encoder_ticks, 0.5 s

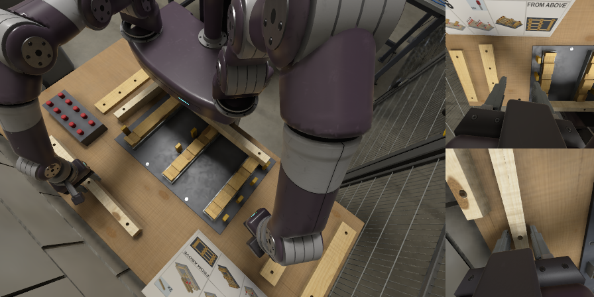R joints -17 67 4 78 0 32 109, 521 -46 40, 0 0 -100, -100 3 0, 44. L joints 49 16 20 106 0 37 -59, 298 460 231, 0 1 -100, -19 -98 -1, 55. Torso joints 789. Base. Camera 366 353 768, -31 -18 -93, -64 77 7
1853,2807,2091,2931,2049,2410,3285,44,2601,2233,2280,3259,2043,2464,1378,55,789,0,0,2048

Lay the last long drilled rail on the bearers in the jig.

1852,2814,2091,2924,2049,2409,3293,4,2601,2233,2280,3259,2043,2464,1378,55,789,0,0,2048
